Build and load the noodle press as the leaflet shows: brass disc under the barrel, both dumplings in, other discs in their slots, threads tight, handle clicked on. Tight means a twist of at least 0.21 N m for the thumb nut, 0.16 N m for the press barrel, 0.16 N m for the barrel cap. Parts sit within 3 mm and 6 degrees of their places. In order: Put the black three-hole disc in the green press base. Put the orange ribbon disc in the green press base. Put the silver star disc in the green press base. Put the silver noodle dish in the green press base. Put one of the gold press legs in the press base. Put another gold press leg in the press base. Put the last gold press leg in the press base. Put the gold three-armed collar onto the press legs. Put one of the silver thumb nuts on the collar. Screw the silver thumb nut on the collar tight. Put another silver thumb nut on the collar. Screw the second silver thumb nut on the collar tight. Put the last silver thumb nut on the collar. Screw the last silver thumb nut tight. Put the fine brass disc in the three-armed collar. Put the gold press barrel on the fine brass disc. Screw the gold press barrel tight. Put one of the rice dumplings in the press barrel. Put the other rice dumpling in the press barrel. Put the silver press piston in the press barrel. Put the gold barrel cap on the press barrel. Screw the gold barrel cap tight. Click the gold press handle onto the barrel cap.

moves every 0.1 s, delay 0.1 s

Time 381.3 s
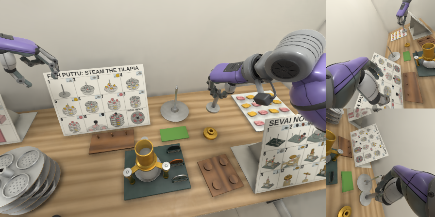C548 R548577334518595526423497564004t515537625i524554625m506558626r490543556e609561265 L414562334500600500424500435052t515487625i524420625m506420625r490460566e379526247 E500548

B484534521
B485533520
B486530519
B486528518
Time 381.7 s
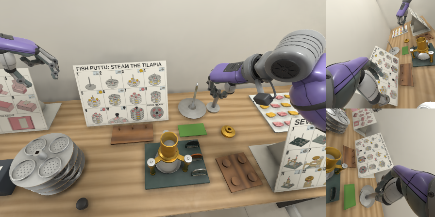C548 R548577335518595526423497564004t515537625i524554625m506558626r490543556e612561266 L414562334500600500424500435052t515487625i524420625m506420625r490460566e381526249 E500548

B487525516
B489521513
B491518512
B493515510
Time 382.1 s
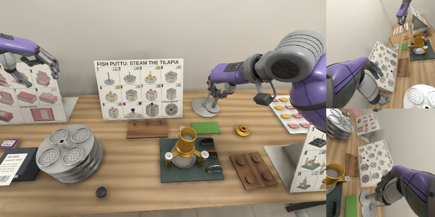C548 R548577335518595526423497564004t515537625i524554625m506558626r490543556e611561266 L414562334500600500424500435052t515487625i524420625m506420625r490460566e380526249 E500548

B495512508
B496509505
B498505503
hold
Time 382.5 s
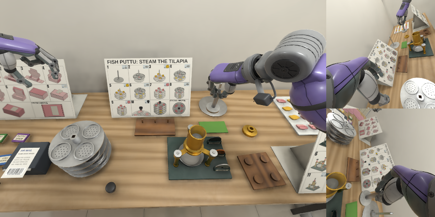C548 R548577335518595526423497564004t515537625i524554625m506558626r490543556e612561266 L414562334500600500424500435052t515487625i524420625m506420625r490460566e381526249 E500548

hold
hold
hold
hold
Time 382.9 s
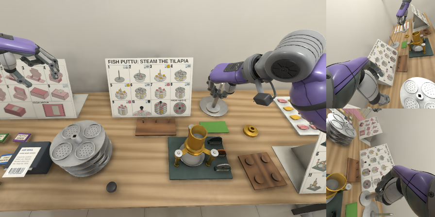C548 R548577335518595526423497564004t515537625i524554625m506558626r490543556e611561265 L414562334500600500424500435052t515487625i524420625m506420625r490460566e381526249 E500548

R496495493500494500500
R492490487500488500500
R487486480500482500500
R484487476500478500500
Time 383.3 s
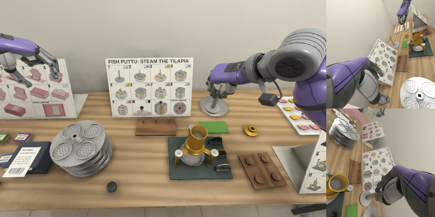C548 R546575332516595528418497557004t515537625i524554625m506558626r490543556e612560265 L414562334500600500424500435052t515487625i524420625m506420625r490460566e381526249 E500548

R483494474500475500500
R483502473500474500500
R484511475499476500500
R486515478499478500500
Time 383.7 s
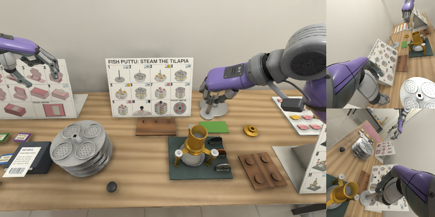C548 R538574320505595532402497522004t515537625i524554625m506558626r490543556e614559263 L414562334500600500424500435052t515487625i524420625m506420625r490460566e381526249 E500548

R489514483499483500500
R492510488500488500500
R496506493500493500500
hold
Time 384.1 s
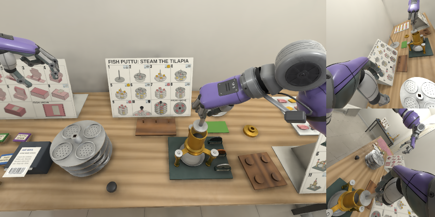C548 R534579314498595532400498500004t515537625i524554625m506558626r490543556e614561262 L414562334500600500424500435052t515487625i524420625m506420625r490460566e381526249 E500548

R500500500t500513495m500490495
hold
hold
R500501500499500500500
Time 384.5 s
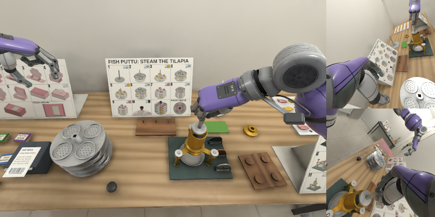C548 R534579314497595532400498499004t515536624i524554625m506558626r490543556e614561262 L414562334500600500424500435052t515487625i524420625m506420625r490460566e381526249 E500548

R500504500498500500500
R500505500
R500505500498500499500
R500505500
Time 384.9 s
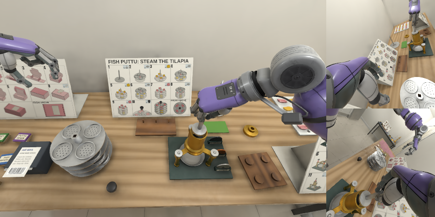C548 R534581314497595530400498499004t515536624i524553625m506558626r490543556e613562262 L414562334500600500424500435052t515487625i524420625m506420625r490460566e381526249 E500548

R500505500498500499500
R500505500
R500505500
R500506500
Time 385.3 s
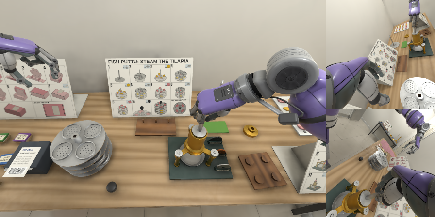C548 R534583314499596528400499499004t515536624i524553625m506558626r490543556e613562262 L414562334500600500424500435052t515487625i524420625m506420625r490460566e381526249 E500548

R500506500
R500505500
R500505500
R501505500
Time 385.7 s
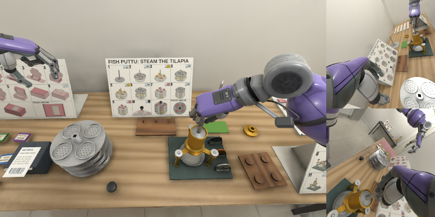C548 R534586314499596528400499499004t515536624i524553625m506558626r490543556e613563261 L414562334500600500424500435052t515487625i524420625m506420625r490460566e381526249 E500548

R501505500
R500505500
R500505500
R500505500
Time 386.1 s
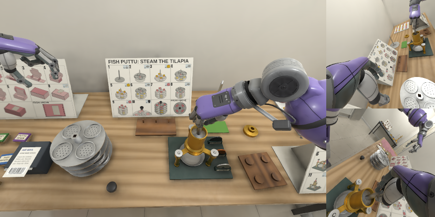C548 R534589314499596528400499499004t515536624i524553625m506558626r490543556e613564260 L414562334500600500424500435052t515487625i524420625m506420625r490460566e381526249 E500548

R500506500
R500506500
R500505499
R500503499
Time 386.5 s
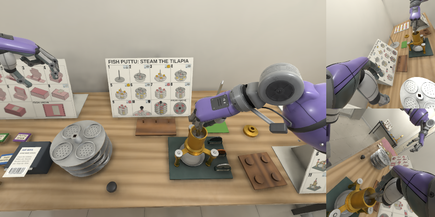C548 R534591314499596528400499499004t515536624i524553625m506558626r490543556e613565259 L414562334500600500424500435052t515487625i524420625m506420625r490460566e381526249 E500548

R500499500
hold
Rt501514496i498497499
hold
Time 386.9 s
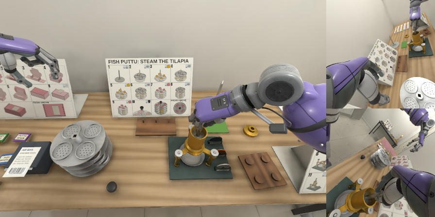C548 R534591314499596528400499499004t515536624i524553625m506557625r490543556e613565259 L414562334500600500424500435052t515487625i524420625m506420625r490460566e381526249 E500548

hold
hold
hold
hold
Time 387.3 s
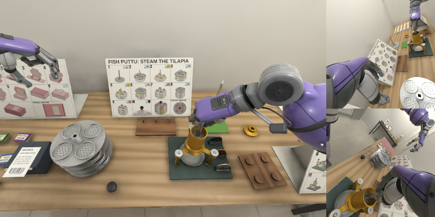C548 R534591314499596528400499499004t515536625i523554625m506558626r490543556e613565260 L414562334500600500424500435052t515487625i524420625m506420625r490460566e381526249 E500548

hold
R500500500t501510497i500497499m500493497
Rt500503499i500499500m500498499
Rt500499500i500501500m500501500
Rt500499500i499502500m500501500
Rt500498500i500503500m500501500
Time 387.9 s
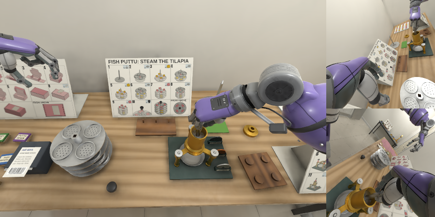C548 R534591314499596528400499499007t515535625i524554625m506559626r490543556e613565260 L414562334500600500424500435052t515487625i524420625m506420625r490460566e381526249 E500548

Rt500498500i500503500m500502500
Rt500496500i500504500m500504499
Rt500497500m500503499
Rt500499500i500503500m500500499r500498504
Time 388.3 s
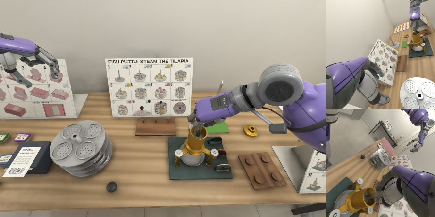C548 R534591314499596528400499499013t515532625i523558625m506562626r490543556e613565260 L414562334500600500424500435052t515487625i524420625m506420625r490460566e381526249 E500548

Rm500499500r500499505
Rt500498499i500504500m500502500r500499506
Rt500495499i500507500m500506500r500499506
Rt500495500m500505500
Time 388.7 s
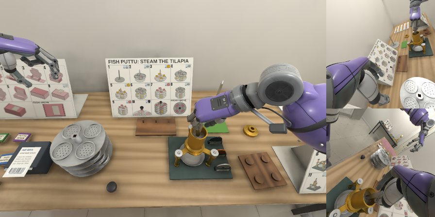C548 R534591314499596528400499499017t515531625i523562625m506563625r490542561e613565260 L414562334500600500424500435052t515487625i524420625m506420625r490460566e381526249 E500548

Rr500499503
R500499500t500497500i500503500m500502500
R500494500t500497500i500503500m500503500
R500487500
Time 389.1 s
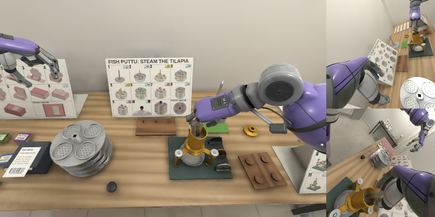C548 R534591314499596528400499499027t515526624i523568625m506568625r490540566e613565260 L414562334500600500424500435052t515487625i524420625m506420625r490460566e381526249 E500548

R501477500m500501500
R503471501500502500500t500498500i500502500m500501500
R510474505499506500500m500501500
R519482509498512500500t500497500i500503500m500503500
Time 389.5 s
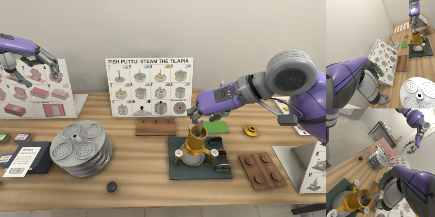C548 R535581314499596528400499501033t515523624i523571625m506571625r490540566e614561263 L414562334500600500424500435052t515487625i524420625m506420625r490460566e381526249 E500548

R533487515497520501500t501496500i500503500m500504500
R544489520496526501500
R550492523496529501500t500495500i500505500m500505500
R552496524497530501500t500497500i500503500m500503500
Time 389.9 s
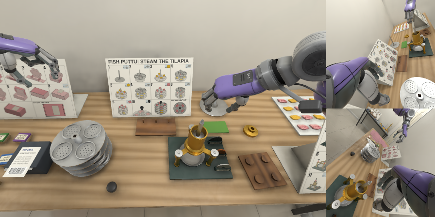C548 R547576320505597523403499526040t515519624i523574625m506575625r490540566e618556258 L414562334500600500424500435052t515487625i524420625m506420625r490460566e381526249 E500548

R551505523497529501500t500494500i500506500m500506500
R549513522497529501500t500497500i500502500m500502500
R544520519497530502500t500495500i500505500m500505500
R538524516499530503500t500498500i500502500m500502500
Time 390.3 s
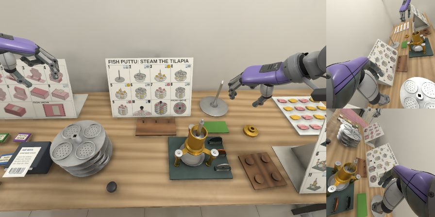C548 R571578330511598513426499568051t515514624i523580625m506580625r490540566e624550249 L414562334500600500424500435052t515487625i524420625m506420625r490460566e381526249 E500548

R534529514500530504500t500495500i500505500m500505500
R531532513500530504500t500497500i500502500m500502500
R532537514499531504500t500495500i500505500m500505500
R533542514499531504500t500497500i500502500m500502500
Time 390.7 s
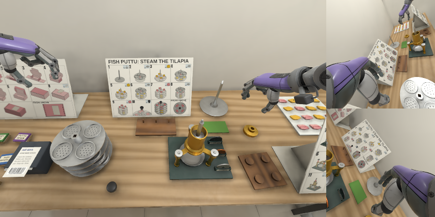C548 R584589335510599508457497590060t515509624i523584625m506584625r490540566e625550245 L414562334500600500424500435052t515487625i524420625m506420625r490460566e381526249 E500548

R532546513500530503500t500495500i500505500m500505500
R532548513500531503500t500497500i500503500m500503500
R531549513500530503500t500496500i500505500m500505500
R530548513500529504500i500503500m500503500
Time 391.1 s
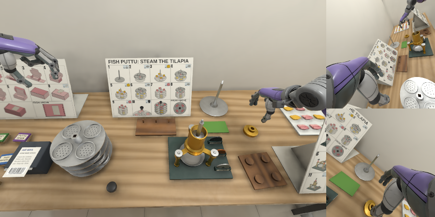C548 R599609342506600502506498600070t515504624i523589625m506589625r490540566e620562246 L414562334500600500424500435052t515487625i524420625m506420625r490460566e381526249 E500548

R527544512499527503500t500496500i500503500m500503500
R523539511499524502500i500503500m500503500
R517530508500519502500
R512521505500513501500t500499500
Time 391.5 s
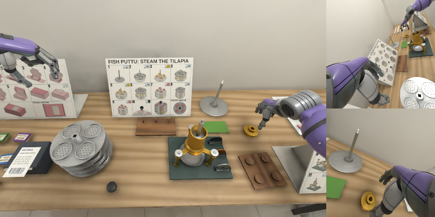C548 R609625346501600499539500592078t515501624i523593625m506593625r490540566e614571250 L414562334500600500424500435052t515487625i524420625m506420625r490460566e381526249 E500548

R506510503500507500500
hold
hold
hold
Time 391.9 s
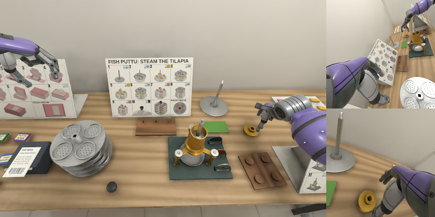C548 R612630347500600499550501587080t515499624i523594625m506594625r490540566e610574252 L414562334500600500424500435052t515487625i524420625m506420625r490460566e381526249 E500548

R499501500
hold
hold
hold
R498509501
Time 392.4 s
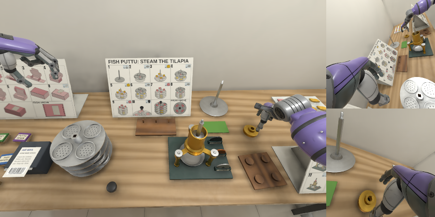C548 R612630347500600499550501587080t515499624i523594625m506594625r490540566e610574252 L414562334500600500424500435052t515487625i524420625m506420625r490460566e381526249 E500548

R497519501501499500500
R497526501
R499526501
R499525501
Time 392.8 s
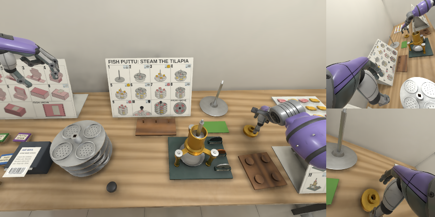C548 R611637348500600500549500587080t515499624i523594625m506594625r490540566e608577252 L414562334500600500424500435052t515487625i524420625m506420625r490460566e381526249 E500548

R499524501
R499520501
R500517500
R501510499
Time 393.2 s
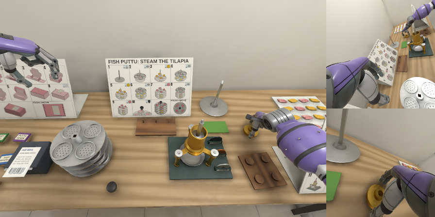C548 R611647348500600500549500587080t515499624i523594625m506594625r490540566e604580254 L414562334500600500424500435052t515487625i524420625m506420625r490460566e381526249 E500548

hold
R500500500
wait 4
R500499500
hold
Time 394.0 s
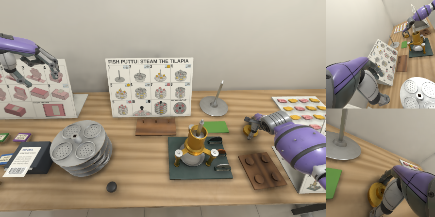C548 R611649348500600500549500587080t515499624i523594625m506594625r490540566e603581254 L414562334500600500424500435052t515487625i524420625m506420625r490460566e381526249 E500548

hold
hold
Rt500505500i500495500m500495500
hold
Ri500495500m500495500
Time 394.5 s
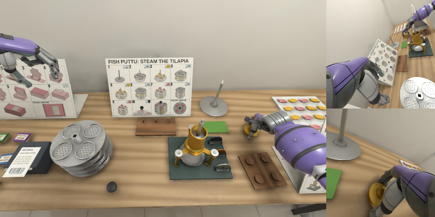C548 R611649348500600500549500587072t515503624i523590625m506591625r490540566e603581254 L414562334500600500424500435052t515487625i524420625m506420625r490460566e381526249 E500548

Rt500504500i500495500m500495500
Rt500504500i500495500m500495500
Rt500504500i500495500m500495500
Rt500504500i500495500m500495500
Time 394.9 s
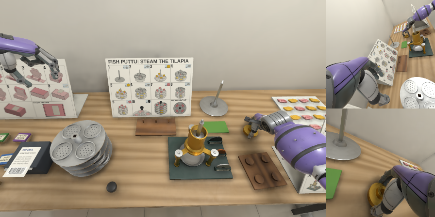C548 R611649348500600500549500587063t515507624i523585625m506585625r490540566e603581254 L414562334500600500424500435052t515487625i524420625m506420625r490460566e381526249 E500548

Rt500501500i500499500m500499500
Rt500507500i500497500m500497499r500500499
Rt501515500i500494500m500494499r500500497
Rt501518499i499492500m500492499
Rr500500497
Rt501518498i499490499m500490498r500500497
hold
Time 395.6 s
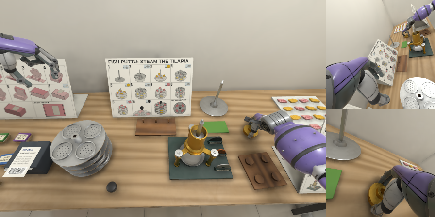C548 R611649348500600500549500587060t515509625i523584626m506584625r490540563e603581254 L414562334500600500424500435052t515487625i524420625m506420625r490460566e381526249 E500548

Rr500500497
Ri499491499
Rm500491499r500501497
R500494500
R500484500
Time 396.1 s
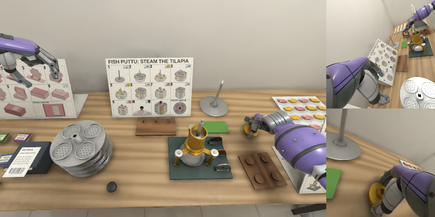C548 R611649348500600500549500587060t515509624i524583625m506584625r490540558e603581254 L414562334500600500424500435052t515487625i524420625m506420625r490460566e381526249 E500548

R499471499501497500500r500501499
R498459498500491500500e522480491
R496452496500485500500e526473491
R494447496500480500500r500501499e527468491
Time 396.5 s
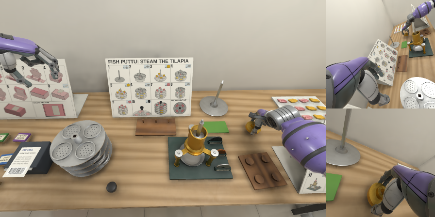C548 R610638347500600500544499590060t515509624i524583625m506584625r490542556e608577251 L414562334500600500424500435052t515487625i524420625m506420625r490460566e381526249 E500548

R492445496500477500500e525466492
R492444497500475500500e523465495
R492444497500475501500
R492444497499475501500
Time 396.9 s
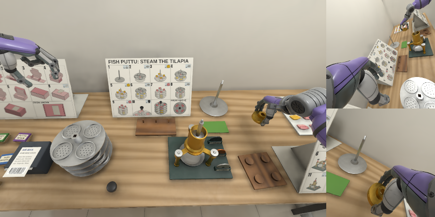C548 R607614346501600501510499599059t515509624i524583625m506584625r490543556e620560247 L414562334500600500424500435052t515487625i524420625m506420625r490460566e381526249 E500548

R491442497500475501500
R490442496500475501500
R490444496500475500500
R487445496500474500500
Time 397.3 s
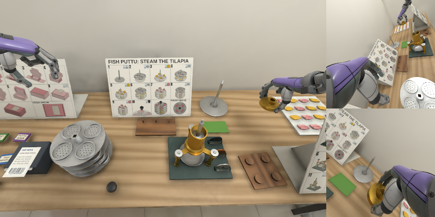C548 R604593344500600501479499598059t515509624i524583625m506583625r490543556e623552248 L414562334500600500424500435052t515487625i524420625m506420625r490460566e381526249 E500548

R481448493500472500500
R473453489499471501500
R464462485499470501500
R457474483500470500500
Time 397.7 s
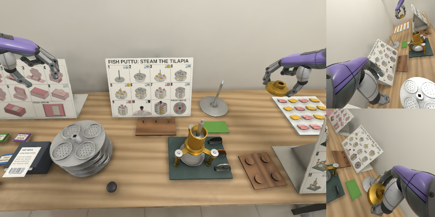C548 R596573341500600501443500582059t515509624i524583625m506583625r490543556e623548254 L414562334500600500424500435052t515487625i524420625m506420625r490460566e381526249 E500548

R452484481500471500500
R448491479500473500500
R448496479499475501500
R448499478499475501500
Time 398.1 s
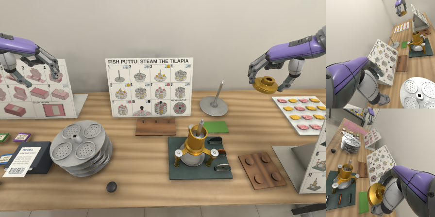C548 R575565332501600501413500549059t515509624i524583625m506583625r490543556e618550262 L414562334500600500424500435052t515487625i524420625m506420625r490460566e381526249 E500548

R448501478500474501500
R449503479500473500500
R450507480499473500500
R452512481499476500500
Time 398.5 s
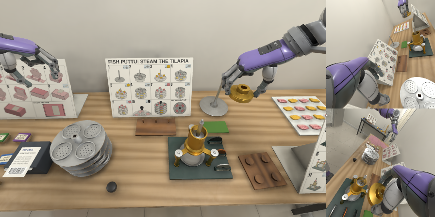C548 R556566324500600501402500518059t515509624i524583625m506583625r490543556e613554268 L414562334500600500424500435052t515487625i524420625m506420625r490460566e381526249 E500548

R457520482500478501500
R465526485500480501500
R475526489500484500500
R483519494500488500500
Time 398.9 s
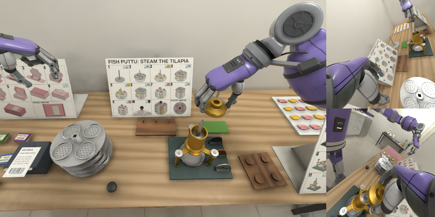C548 R538574316500600501401500485059t515509624i524583625m506583625r490543556e604560275 L414562334500600500424500435052t515487625i524420625m506420625r490460566e381526249 E500548

R490511497500493500500
R496505498
hold
R500499500500500501500
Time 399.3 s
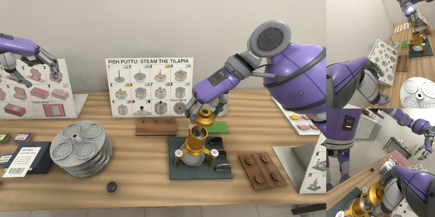C548 R533580314500600501404501473059t515509624i524583625m506583625r490543556e601563277 L414562334500600500424500435052t515487625i524420625m506420625r490460566e381526249 E500548

hold
R500499500
R500500500501500500500
R501502499503500500500
